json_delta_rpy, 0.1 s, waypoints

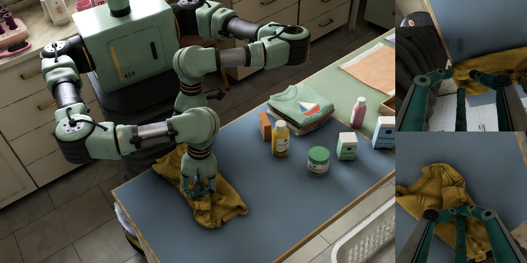R 514 -20 862, 0 -15 -99, -87 -50 7, 0, tips 0 -8 144, 7 1 143, -9 4 144. L 332 48 900, 2 -17 -99, 92 38 -5, 37, tips 0 27 146, 23 -13 147, -23 -13 146. Base. Camera 1124 -199 1704, -68 23 -70, 43 89 -12

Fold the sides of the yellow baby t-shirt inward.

{"right": {"position": {"x": 0.0, "y": -6.8, "z": -0.1}, "rotation": {"roll": 1.8, "pitch": 0.2, "yaw": 0.0}, "grip": 0.06, "thumb": {"thumb_x": 0.0, "thumb_y": 14.6, "thumb_z": -9.0}, "index": {"index_x": -19.0, "index_y": -8.3, "index_z": -13.4}, "middle": {"middle_x": 21.9, "middle_y": -11.4, "middle_z": -15.1}}, "left": {"position": {"x": 0.3, "y": 0.1, "z": 0.2}, "rotation": {"roll": 0.1, "pitch": 0.0, "yaw": 0.0}, "thumb": {"thumb_x": 0.0, "thumb_y": -0.8, "thumb_z": 0.0}, "index": {"index_x": -0.8, "index_y": 0.4, "index_z": -0.6}, "middle": {"middle_x": 0.8, "middle_y": -0.1, "middle_z": -0.1}}}
